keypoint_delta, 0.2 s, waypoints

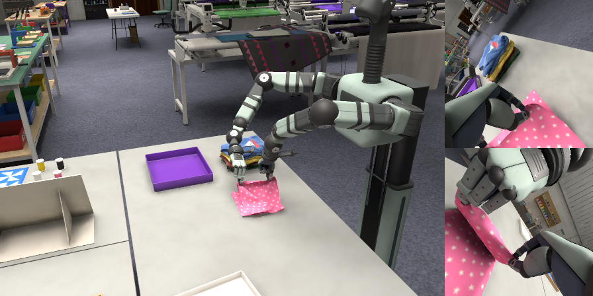R 52 802 1334, -8 93 -36, 20 -34 -92, 0, tips 13 33 103, 14 46 105, 6 38 54, -9 35 49. L 172 805 1362, 6 98 -18, 28 -19 -94, 0, tips 13 -33 103, 14 -45 103, 6 -38 53, -8 -36 47. Base. Camera 893, -1 44 90, 100 3 0

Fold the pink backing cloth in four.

R494517516505500496505499496t500503499i500498499m500500500r500500500 L496517516501499496501500496t501492497i501508497m500500500r500501501 B500500500
